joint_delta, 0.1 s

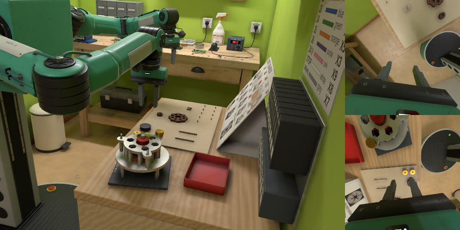R joints 84 24 -81 106 -94 98 -10, 521 -33 154, 0 0 -100, -100 -3 0, 37. L joints 54 75 -41 117 88 -106 -7, 470 429 183, 0 0 -100, -70 -71 0, 60. Torso joints 593. Camera 766 -878 503, -17 90 -41, 98 21 6

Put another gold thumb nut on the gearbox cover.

R498496495503498491337500
